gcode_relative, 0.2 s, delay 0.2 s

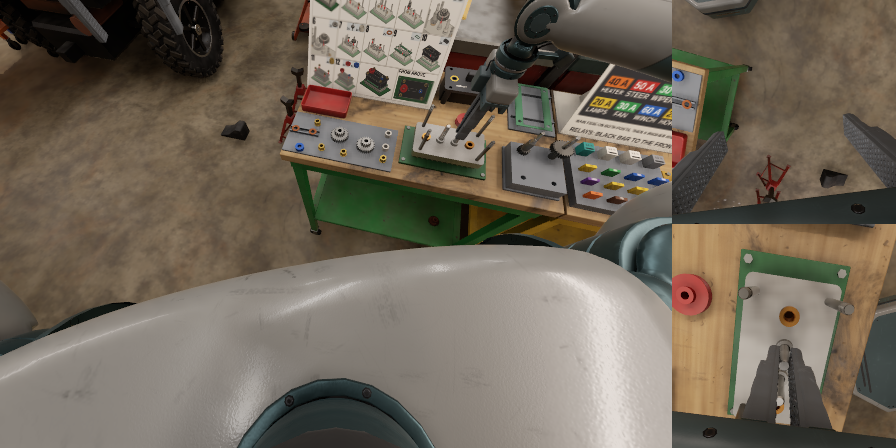R 488 -420 82, -1 0 -100, -91 40 1, 11. L 657 267 294, 0 0 -100, 0 100 0, 128. Head -10 69. Camera 110 -10 553, 35 -6 -93, -17 -98 0

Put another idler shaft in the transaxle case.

T1 G91 G1 X-1.0 Y0.2 Z0.9 A0.1 B-0.2 C0.1 S30.8
